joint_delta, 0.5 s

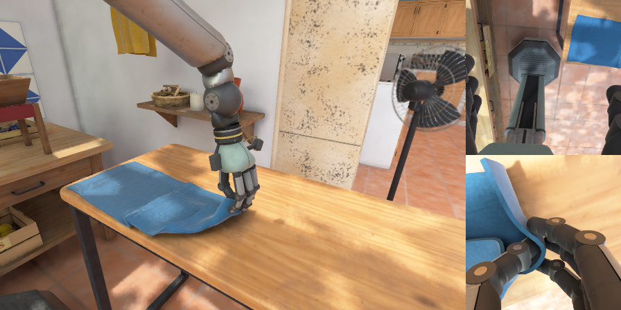R joints 90 71 -129 65 -54 3 -170, 433 -709 835, -1 -21 -98, -19 -96 21, 2, tips 0 -12 145, 23 -6 143, 0 7 148, -23 -6 143. L joints 151 -8 -122 75 -69 68 -102, 482 -64 1329, 0 0 -100, 0 -100 0, 126, tips 0 76 145, 23 -74 147, 0 -74 147, -23 -74 147. Torso joints 795. Camera 18 -933 1154, 79 47 -39, 52 -86 2

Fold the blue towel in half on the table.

R403438493341574600482498t500500497i500518503m500504498r500514502 L500501501502500499501500
